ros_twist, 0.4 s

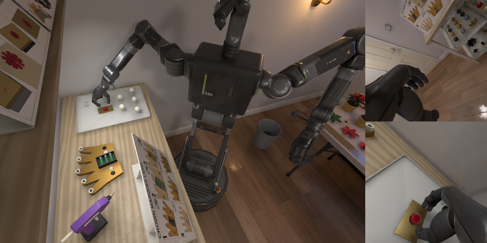R 62 -688 59, -3 3 -100, 68 -73 -4, 40, tips 15 19 124, 23 74 125, 7 75 125, -10 40 66, -22 39 60. L 113 434 162, 36 27 -89, -77 63 -11, 60, tips 15 -9 124, 21 -84 125, 4 -84 125, -12 -85 122, -27 -84 111. Base. Camera 720 31 896, -63 -18 -75, -33 94 5

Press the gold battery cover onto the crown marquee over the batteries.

right_twist: {linear: {x: 0.001, y: 0.000, z: -0.041}, angular: {x: 0.00, y: 0.00, z: 0.03}}
right_gripper: {position: 0.040}
right_thumb: {thumb_x: 0.000, thumb_y: 0.000, thumb_z: 0.000}
right_index: {index_x: 0.000, index_y: 0.000, index_z: 0.000}
right_middle: {middle_x: 0.000, middle_y: 0.000, middle_z: 0.000}
right_ring: {ring_x: 0.000, ring_y: 0.000, ring_z: 0.000}
right_little: {little_x: 0.000, little_y: 0.000, little_z: 0.000}
left_twist: {linear: {x: 0.000, y: 0.000, z: 0.000}, angular: {x: 0.00, y: 0.00, z: 0.00}}
left_gripper: {position: 0.060}
left_thumb: {thumb_x: 0.000, thumb_y: 0.000, thumb_z: 0.000}
left_index: {index_x: 0.000, index_y: 0.000, index_z: 0.000}
left_middle: {middle_x: 0.000, middle_y: 0.000, middle_z: 0.000}
left_ring: {ring_x: 0.000, ring_y: 0.000, ring_z: 0.000}
left_little: {little_x: 0.000, little_y: 0.000, little_z: 0.000}
cmd_vel: {linear: {x: 0.000, y: 0.000}, angular: {z: 0.000}}
